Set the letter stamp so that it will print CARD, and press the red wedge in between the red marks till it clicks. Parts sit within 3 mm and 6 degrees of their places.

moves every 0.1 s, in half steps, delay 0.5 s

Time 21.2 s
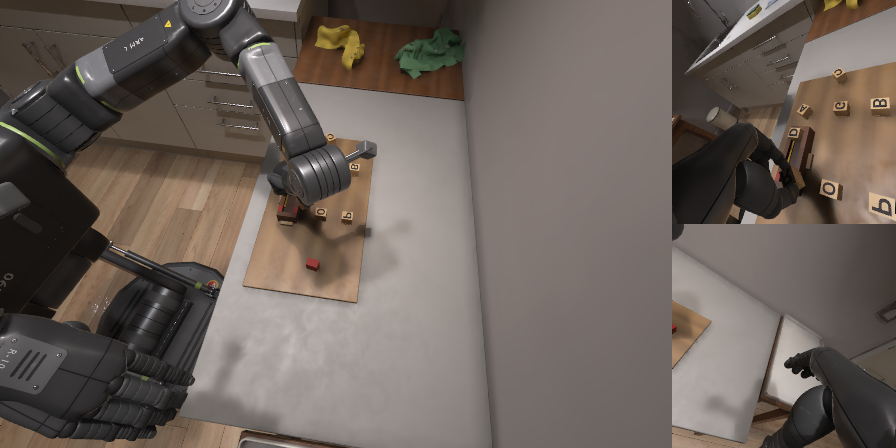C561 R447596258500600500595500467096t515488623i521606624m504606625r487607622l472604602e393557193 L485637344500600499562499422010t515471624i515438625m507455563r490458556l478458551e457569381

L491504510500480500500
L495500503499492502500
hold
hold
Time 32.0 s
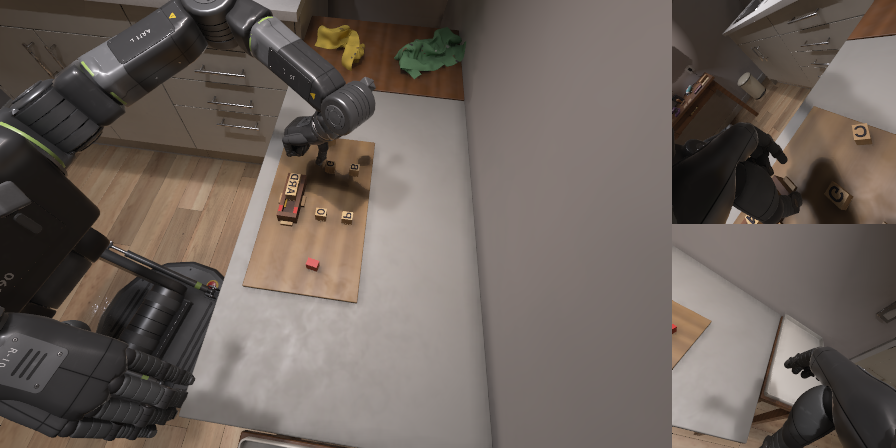C561 R447596258500600500595500467096t515488623i521606624m504606625r487607622l472604602e393558193 L489640376500600499580500440024t515480624i515426625m506456573r490459564l478460557e448577402

L501512502
L498504499501502498500
hold
hold
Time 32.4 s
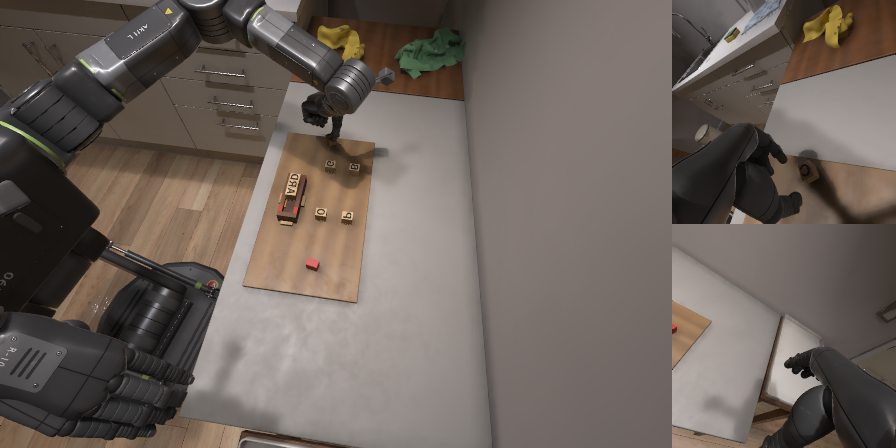C561 R447596258500600500595500467096t515488623i521606624m504606625r487607622l472604602e393558193 L499642397499600499550500413024t515481624i515426625m506456574r490459566l479460559e444578408

hold
L497514497t500495500i500505500
L497530497
L497530497t500495500i500505500
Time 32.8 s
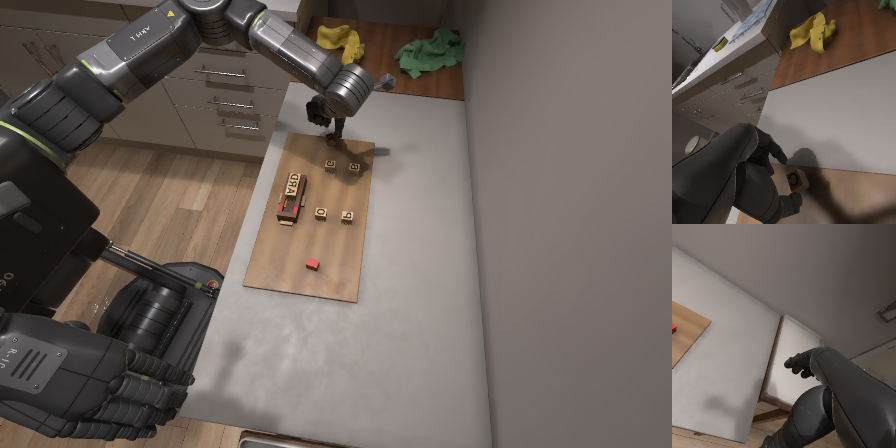C561 R447596258500600500595500467096t515488623i521606624m504606625r487607622l472604602e393558193 L501645399500600500545500411024t515481624i515426625m506456574r490460566l478461559e443579409

L498516499t500496500i500505500
Lt500496500i500505500
Lt500496500i500505500
Lt500496500i500505500
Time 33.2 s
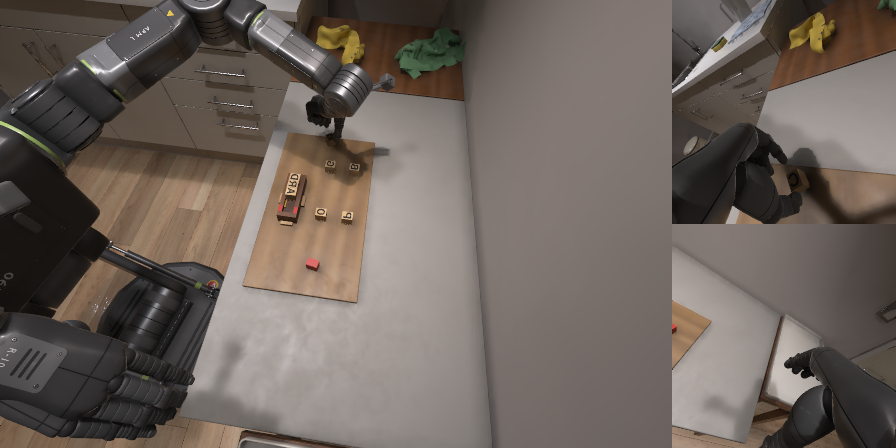C561 R447596258500600500595500467096t515488623i521606624m504606625r487607622l472604602e393558193 L501646399500600500544500410023t515479624i515427625m506456574r490460566l478461559e443580409

Lt500501500i500501500
Lt500493498i501507498m500500499r500500499
L499494498t501485496i502514495m500500497r500500497l501500498
L499484498t502480494i503519493
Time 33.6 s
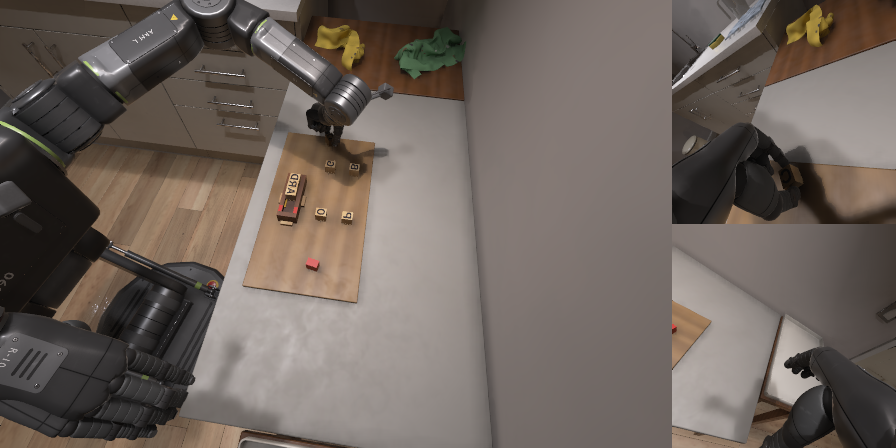C561 R447596258500600500595500467096t515488623i521606624m504606625r487607622l472604602e393558193 L500650399500600500544500410013t515473624i515434625m507456574r490460566l478461559e444581409

L497468497m500500497r500500497l501499497
L494446492500506500500t502480494m500500497r500500497
L490432485500518500500m500500497r500500497l500500498
L482440466500540500500m500500497r500500497l500500498e480476513
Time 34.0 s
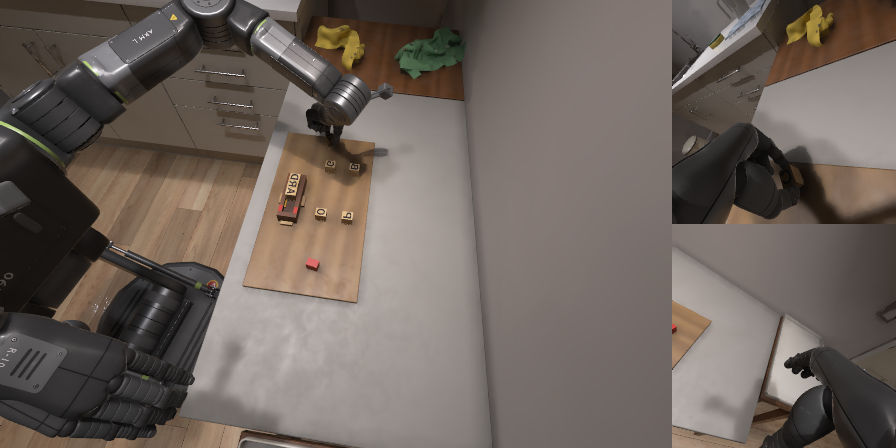C561 R447596258500600500595500467096t515488623i521606624m504606625r487607622l472604602e393558193 L500650399500600500544500410011t515472624i515436626m507456574r490460566l478461559e444581409

L475460446500564500500
L466480425500588500500m500500497r500499497l500499498
L461492415500602500500
L458496408500608500500m500500497l500499498
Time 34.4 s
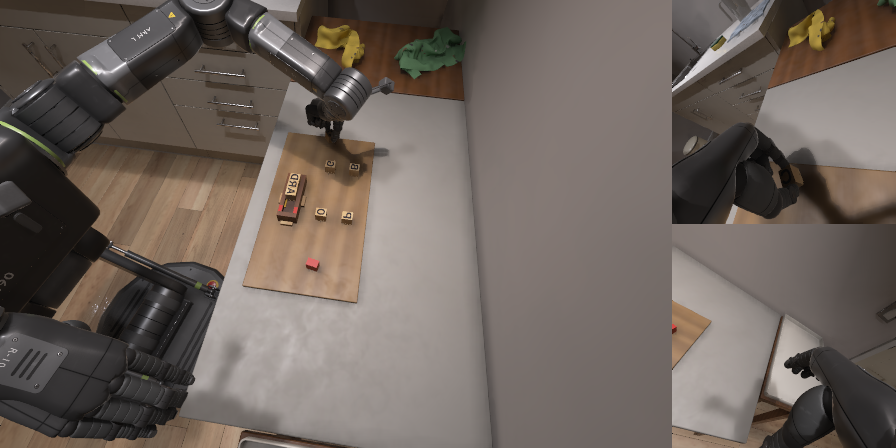C561 R447596258500600500595500467096t515488623i521606624m504606625r487607622l472604602e393558193 L500645398500600500544500410009t515471624i516437625m507456570r490460562l479460556e443580409

L458498408500610500500
L458496408500610500500m500499498r500499499l500499498
L458498408500610500500e468538535
L458498408500610500500
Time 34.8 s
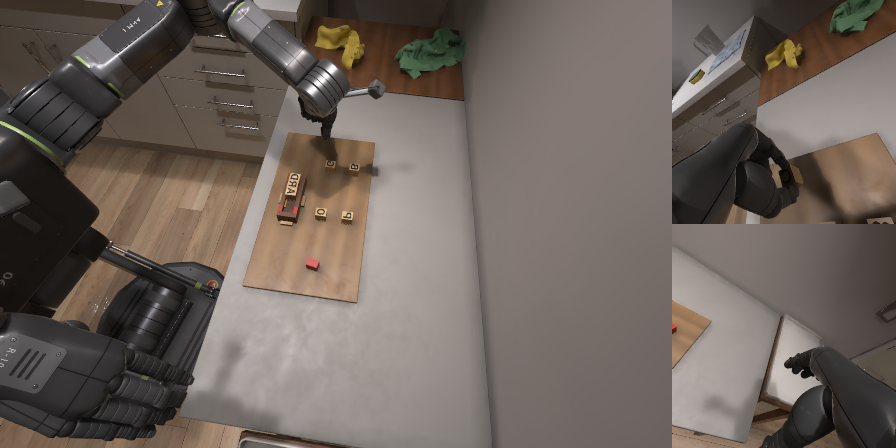C561 R447596258500600500595500467096t515488623i521606624m504606625r487607622l472604602e393557193 L496637390500600500507500400009t515471624i516437625m507456566r490460559l479460554e438577413

L458498410500610500500r499498499
L461498415498604499500
L463502422498592501500
L472506441498570501500
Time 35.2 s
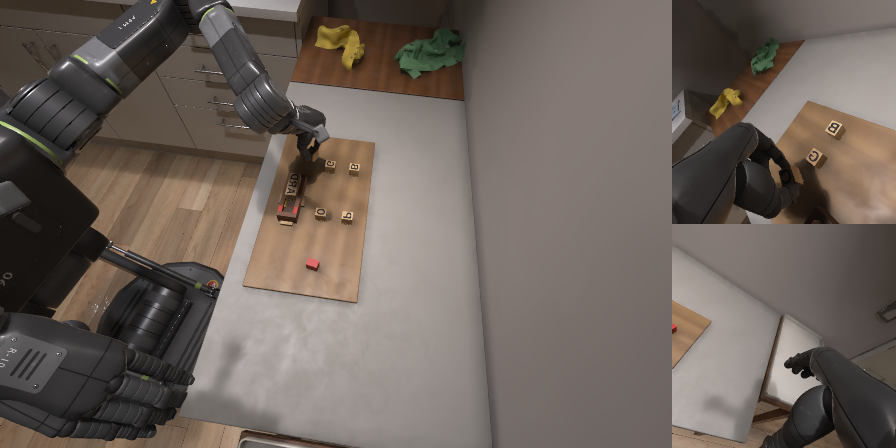C561 R447596258500600500595500467096t515488623i521606624m504606625r487607622l472604602e393557193 L489637372500600500440500420009t515471624i516437625m507456563r490459557l478458551e433580419

L482508460498546501500
L493506481498524499500
hold
L498498499
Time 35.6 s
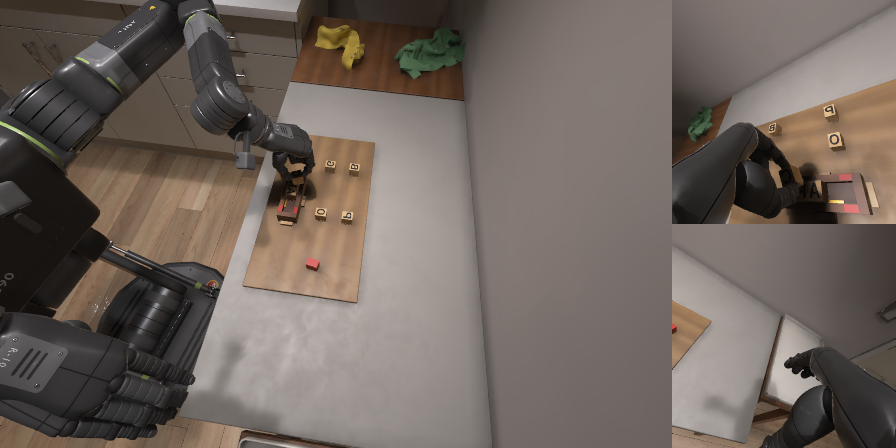C561 R447596258500600500595500467096t515488623i521606624m504606625r487607622l472604602e393558193 L481637356500600501402500479009t515471624i516437625m507455563r490457556l478458550e427586424

hold
hold
L497510497502496501500
L495524497502494499500
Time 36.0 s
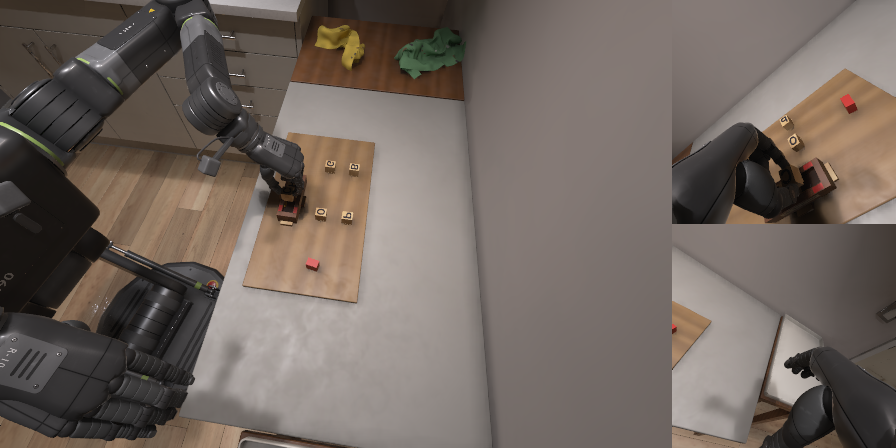C561 R447596258500600500595500467096t515488623i521606624m504606625r487607622l472604602e393558193 L477638347500600501401500515009t515471624i516437625m507455563r490457556l478458550e426588425

L495528497
L496522499
L500512500
hold
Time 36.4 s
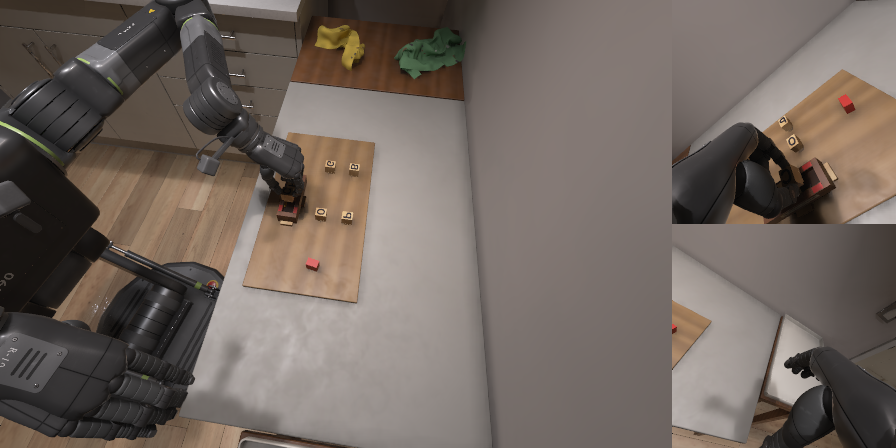C561 R447596258500600500595500467096t515488623i521606624m504606625r487607622l472604602e393558193 L477639347500600500401500516009t515471624i516437625m507455563r490457556l478458550e425589426

L501502502
L499504504
L498508506
L497508503
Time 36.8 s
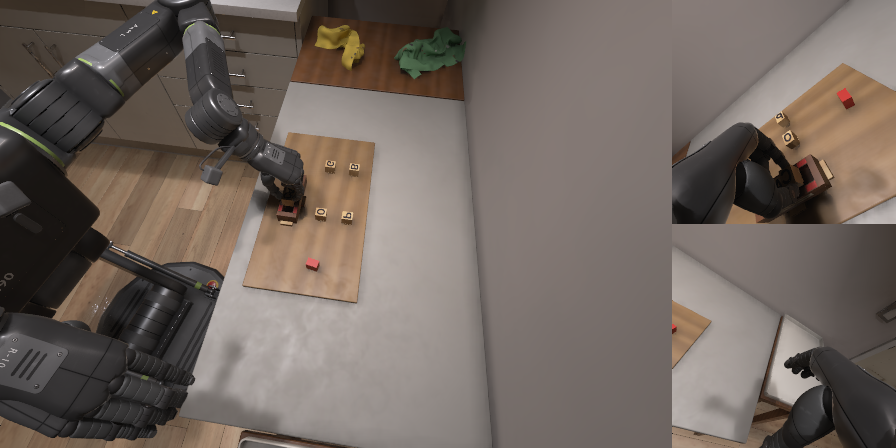C561 R447596258500600500595500467096t515488623i521606624m504606625r487607622l472604602e393558193 L477643347501600501401500513009t515471624i516437625m507455563r490457556l478458550e427589425

L498506501
hold
hold
hold
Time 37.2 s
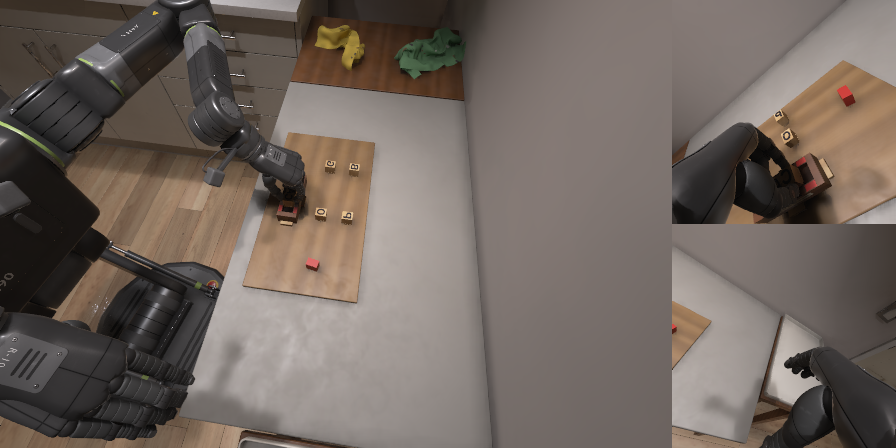C561 R447596258500600500595500467096t515488623i521606624m504606625r487607622l472604602e393558193 L478645347501600501401500513009t515471624i516437625m507455563r490457556l478458550e426589425

Lt501490497i501509497
L498496499t499500500i500501500
Lt500501500i500499500
L498494499t500501500i500499500
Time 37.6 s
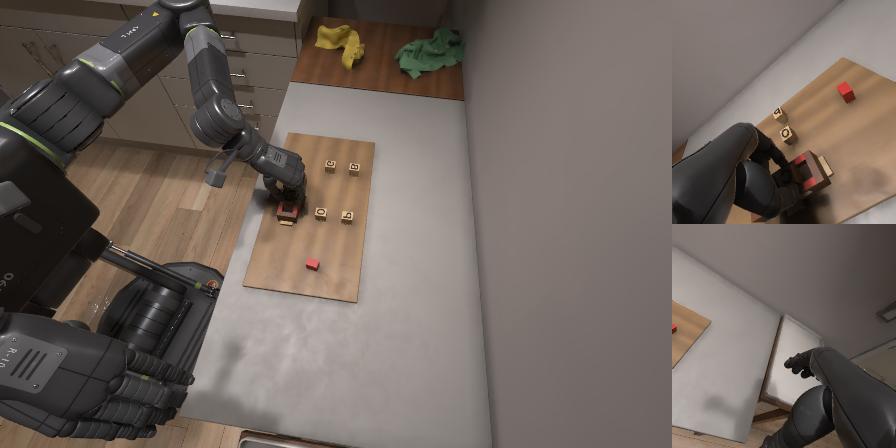C561 R447596258500600500595500467096t515488623i521606624m504606625r487607622l472604602e393558193 L478646348501600501401500513009t515471624i516437625m507455563r490457556l478458550e426590425

L498484499t500502500i500498500
L499472496t500502500i500498500
L502464484500502500500t500508500i500492500m500501504r500502504l500502503
L508466469502506501500t500507500m500501506r500501503l500501503
L519476443500510500500m500500506r500502507l501502506
L530488421500514500500i500498500m499500506r500500504l501501503
L535496402498516501500m499500505r500500504
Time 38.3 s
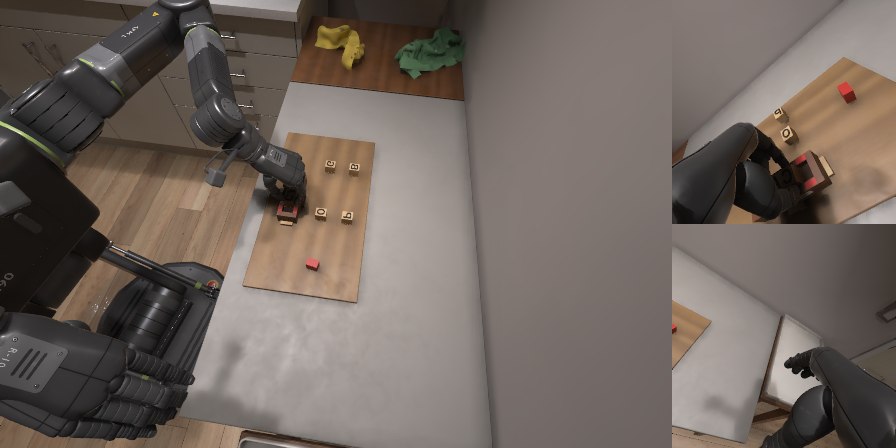C561 R447596258500600500595500467096t515488623i521606624m504606625r487607622l472604602e393558193 L478646348501600501401500513013t515473624i515435625m507455563r490457556l478458550e426590425

L537498394498518501500m500500504r500500502l500500502
L537498394498518499500m500500502r500500502
L535498402498518499500
L528508420498514499500r500501501l501500502
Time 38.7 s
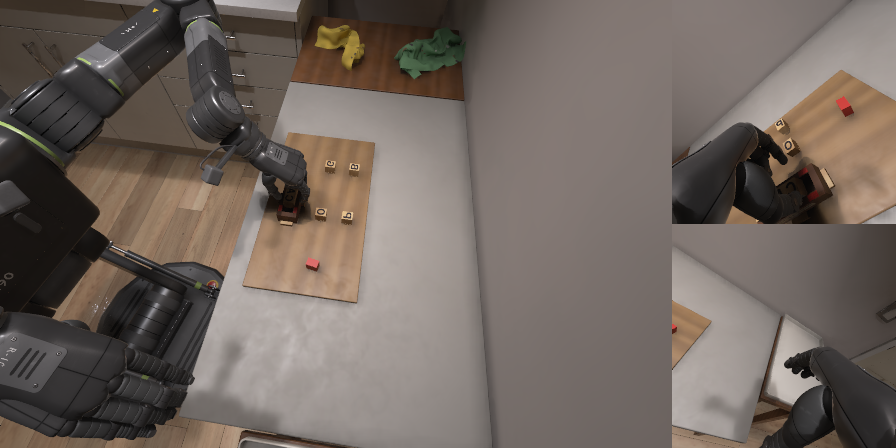C561 R447596258500600500595500467096t515488623i521606624m504606625r487607622l472604602e393558193 L480640343501600501401500516024t515480624i515427625m507456568r490459560l478460554e430586422

L520520441498510499500r500501501
L511524466499506498500e521500466
L504520485r500500501
L501512498
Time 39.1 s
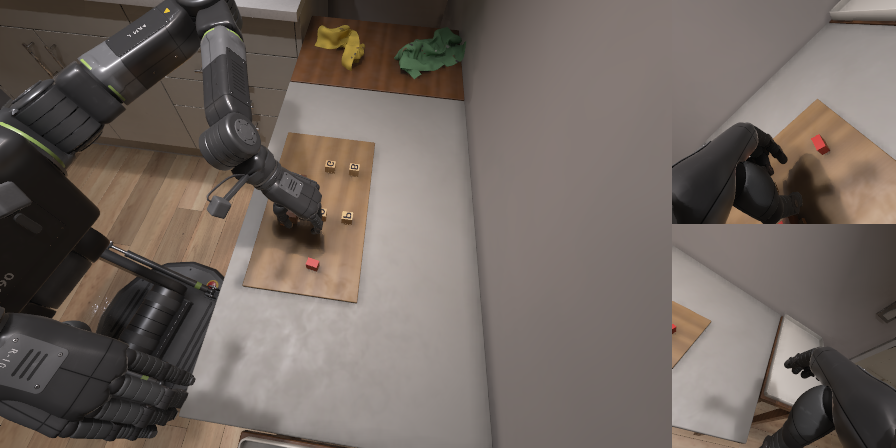C561 R447596258500600500595500467096t515488623i521606624m504606625r487607622l472604602e393558193 L487640324500600501404499527025t515481624i515426625m506456574r490459564l478460558e445578407

L498506501500500500500
hold
hold
hold
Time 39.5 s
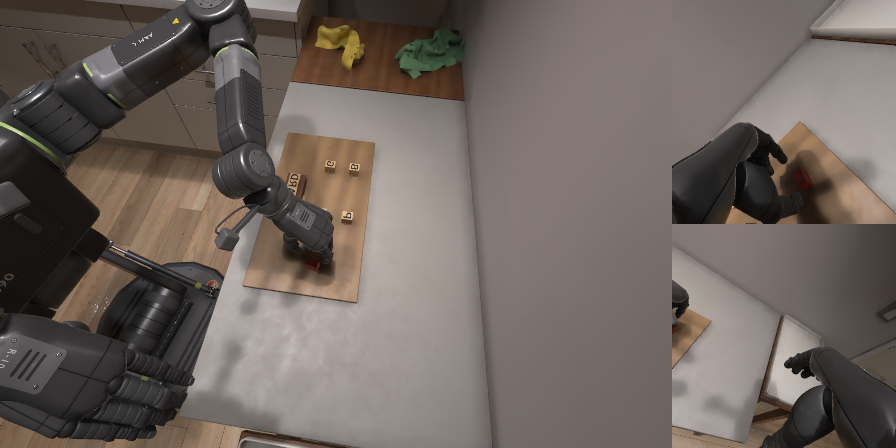C561 R447596258500600500595500467096t515488623i521606624m504606625r487607622l472604602e393558193 L491642312499600500406499534025t515481624i515426625m506456574r490460565l479461559e453577396

L498514499t500495500i499505500
L496528499
L496530499t500495500i500505500
L498516499t500496500i500505500
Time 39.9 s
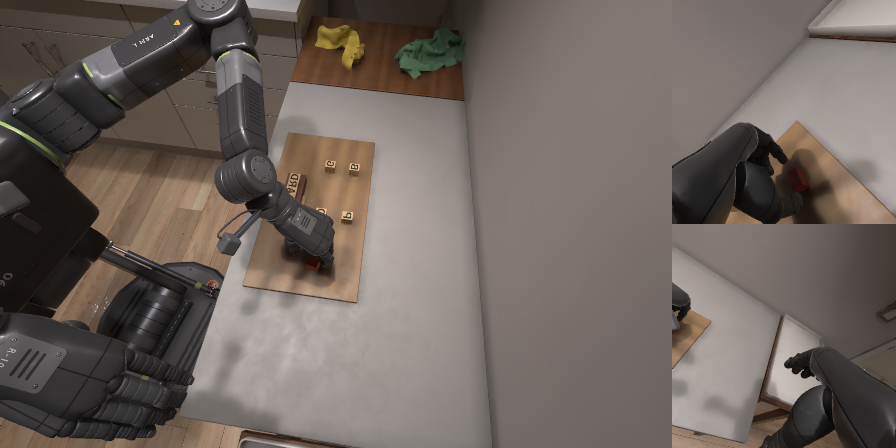C561 R447596258500600500595500467096t515488623i521606624m504606625r487607622l472604602e393557193 L492645311500600500406500535025t515481624i515426625m506456574r490459566l479460560e453577395

Lt500496500i500505500
Lt500496500i500505500
Lt500496500i501506500
Lt500495500i500504500
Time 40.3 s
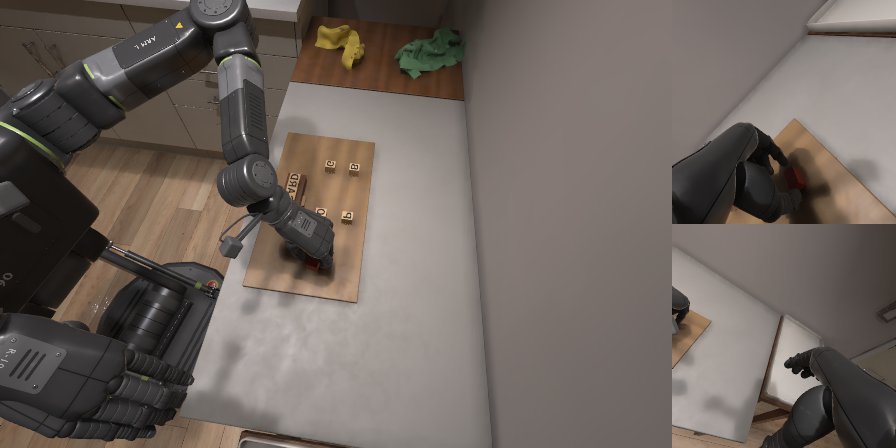C561 R447596258500600500595500467096t515488623i521606624m504606625r487607622l472604602e393557193 L491649311500600500406500535018t515477624i515430625m506456574r490459566l479460560e453579395

Lt501491497i502510497m500500499r500500499l500500499
L498496499t502480493i503520492m500500497r500500497l500500497
L498484499t503472489i505527488
L496468499m500500497r500500497l501500497
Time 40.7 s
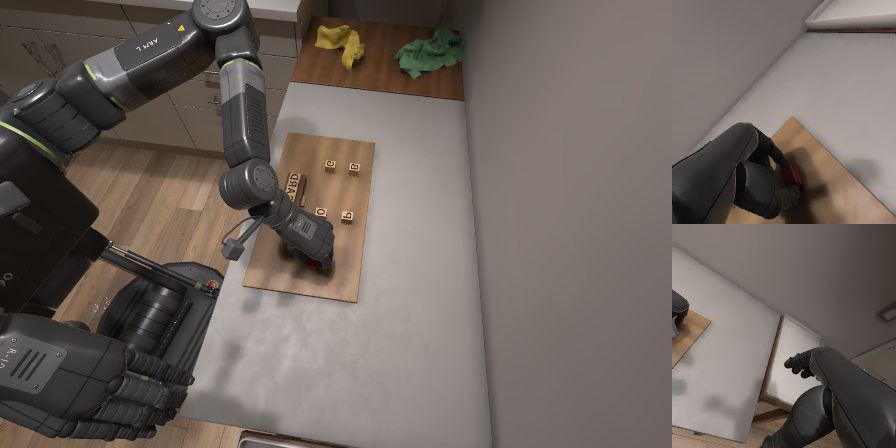C561 R447596258500600500595500467096t515488623i521606624m504606625r487607622l472604602e393557193 L492650311500600500406500535012t515472625i515435626m506456574r490459566l479460560e454580395

L495446505i505526489m500500497r500500497
L489434518500496500500m500500497l501499498
L478442542500492500500m500500497r500500497l500500498
L468462566500488500500
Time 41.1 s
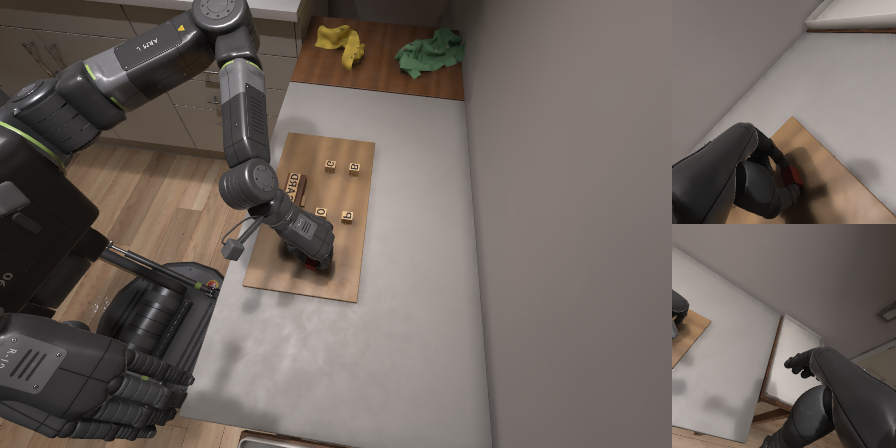C561 R447596258500600500595500467096t515488623i521606624m504606625r487607622l472604602e393557193 L492650311500600500406500535009t515471624i516438625m506456572r490459565l479460558e454580395

L457482590500484500500m500500497r500499497l500500498
L452492603500482500500
L451500605500482500500m500500497r500499498l500499498e424536583
L456502594502482501500e426536573
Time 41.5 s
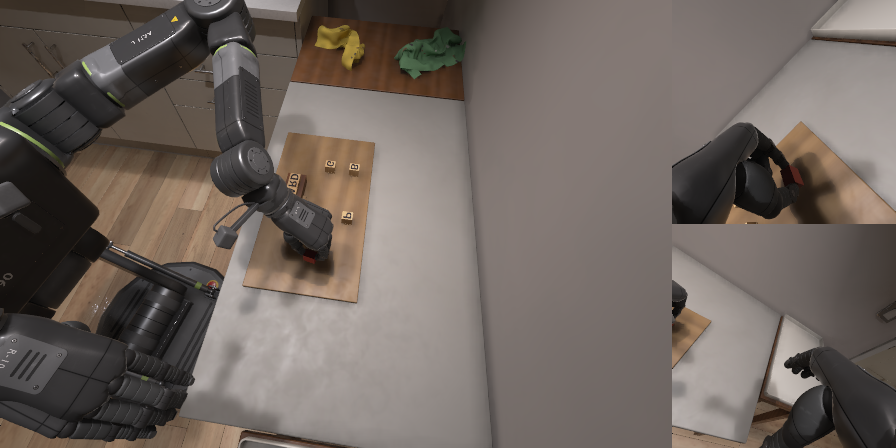C561 R447596258500600500595500467096t515488623i521606624m504606625r487607622l472604602e393557193 L491640313500600500406500534009t515471624i515438625m506456568r490460561l479460555e452577397

L467504570502486501500e443532551
L477506546502492501500m500499499r500499499l500499499e460526533
L488504520
L494500507
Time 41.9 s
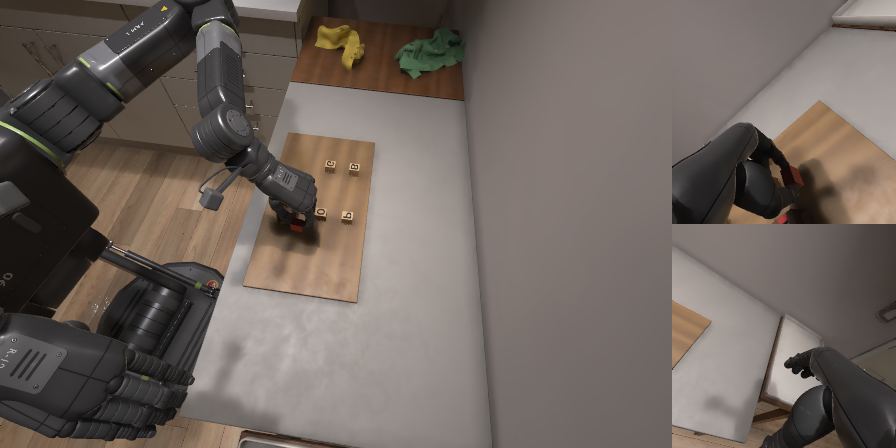C561 R447596258500600500595500467096t515488623i521606624m504606625r487607622l472604602e393557193 L483637330500600499403501524009t515470624i515438625m506456565r490459558l479460553e442579411

hold
hold
hold
L498510499
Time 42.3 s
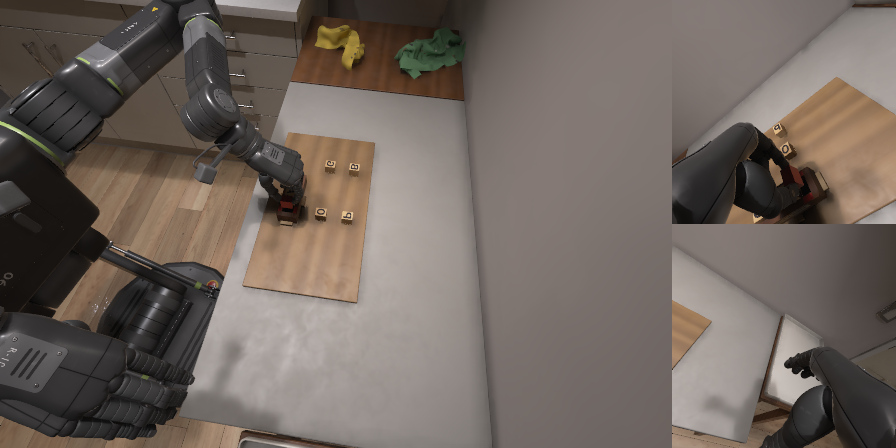C561 R447596258500600500595500467096t515488623i521606624m504606625r487607622l472604602e393558193 L477638343501600499401501516009t515470624i515438625m506455563r490458557l478459551e430586422

L498522499502502501500
L496528499
L498520499
L497516497
L496514499
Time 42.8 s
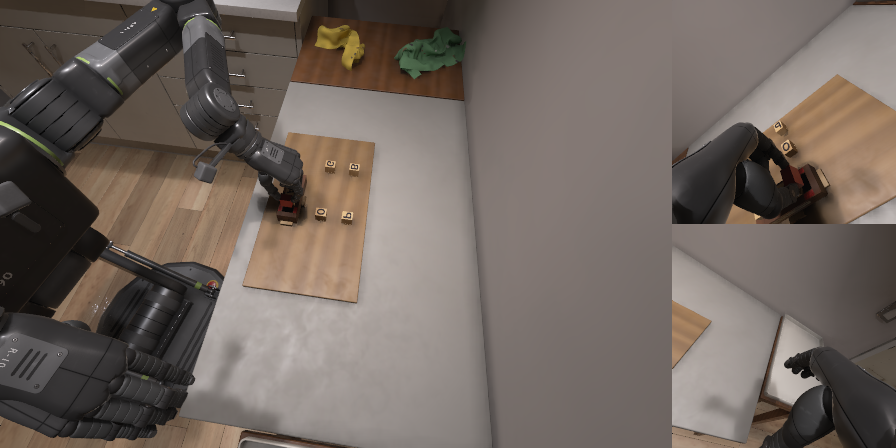C561 R447596258500600500595500467096t515488623i521606624m504606625r487607622l472604602e393557193 L477638343500600500401500516009t515470624i515438625m506455563r490458556l478458551e429586423

hold
L498502499
hold
hold
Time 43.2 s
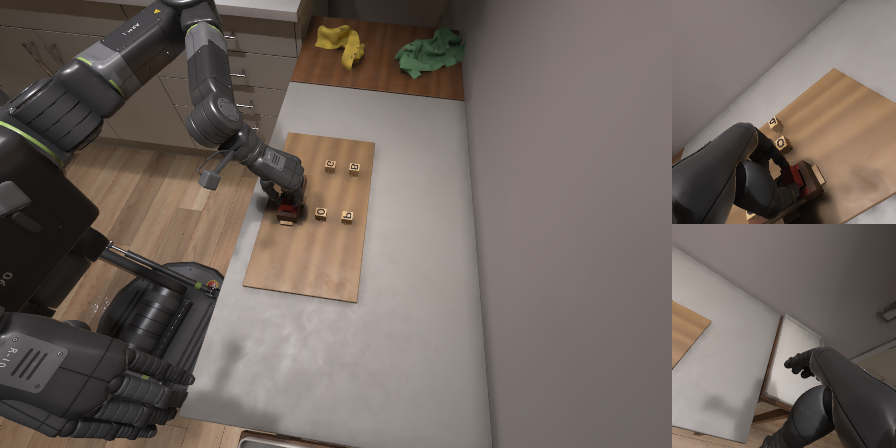C561 R447596258500600500595500467096t515488623i521606624m504606625r487607622l472604602e393557193 L477643343500600501401500517009t515470624i515438625m506455563r490458556l478458551e429587423

L499500498
L499504498
L499508498
L498506499
L498504499
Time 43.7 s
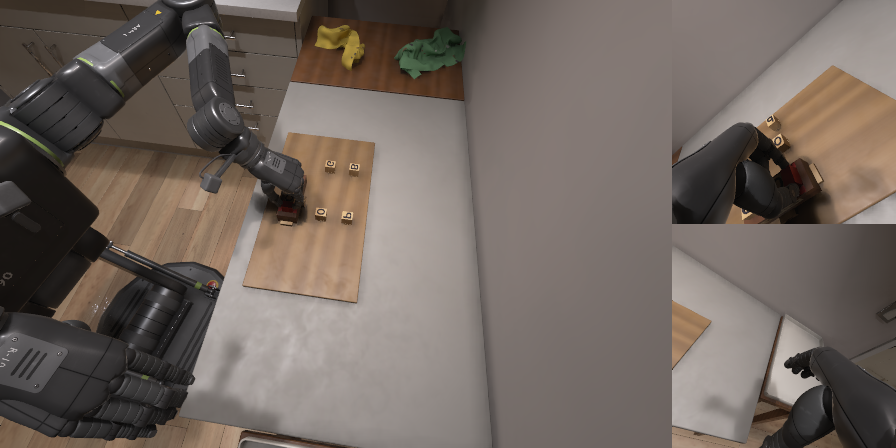C561 R447596258500600500595500467096t515488623i521606624m504606625r487607622l472604602e393557193 L477645343500600501401500517009t515470624i515438625m506455563r490458556l478458551e429588423

hold
L498500499
L498496499
L498492499
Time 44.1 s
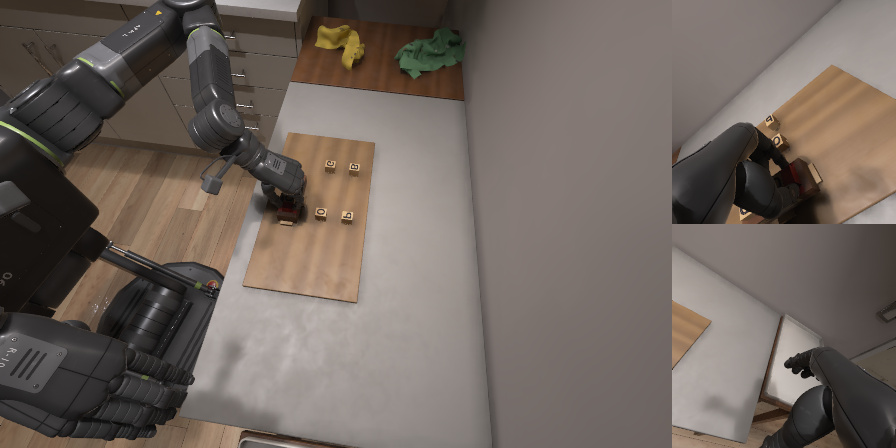C561 R447596258500600500595500467096t515488623i521606624m504606625r487607622l472604602e393557193 L477646343500600501401500517009t515471624i515438625m506455563r490458556l478458551e430588423

L498490499
hold
hold
hold
hold
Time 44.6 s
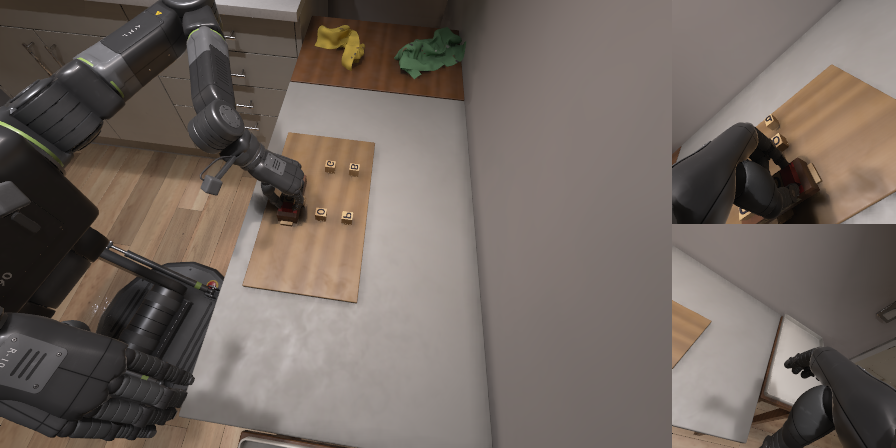C561 R447596258500600500595500467096t515488623i521606624m504606625r487607622l472604602e393557193 L477646343500600501401500517009t515470624i515438625m506455563r490458556l478458551e430588423

hold
L498500499t501485496i502514496
L498502499t500499500i500501500
Lt500501500i500499500
L498496499t500501500i500499500
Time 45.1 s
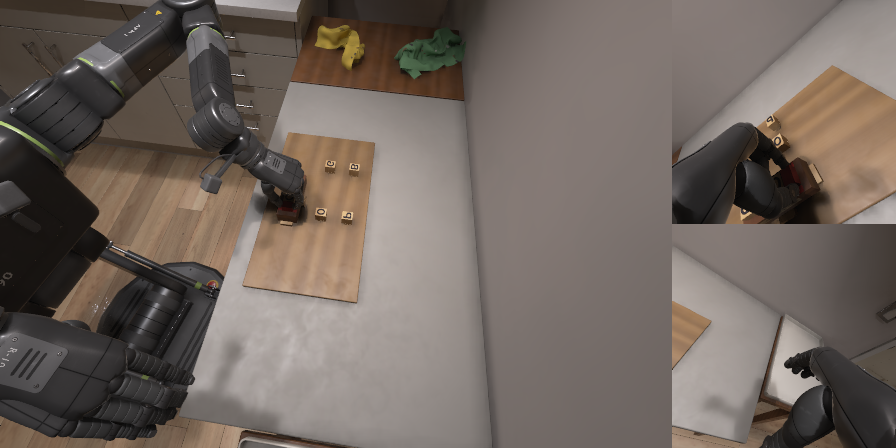C561 R447596258500600500595500467096t515488623i521606624m504606625r487607622l472604602e393557193 L477645343500600501401500517009t515470624i515438625m506455563r490458556l478458551e430588423

L498484499t500501499i500498499
L500468500t500502500i500498500
L508446500t500508500i500492500m500502503r500500503l500501503
L520434503i500492500m500501504r500501504
L542444507t500505500i500494500m500502507r500503504l501502506
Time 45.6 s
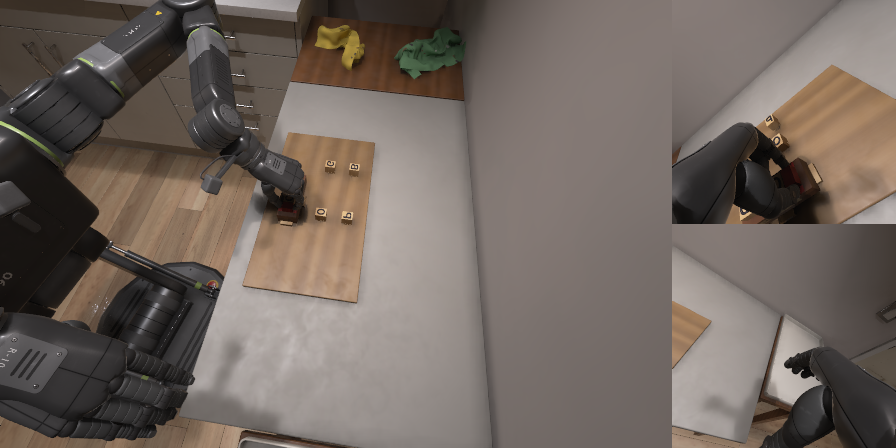C561 R447596258500600500595500467096t515488623i521606624m504606625r487607622l472604602e393557193 L477646343500600501401500517012t515472625i515436626m506455563r490458556l478458551e430588423

L560462510m500501507r500501505l500501503
L575472514m500500506r500500504l500500503e514482487
L579470515m500499504r500499503l500500502e516482486
L577458514r500500502e517474482
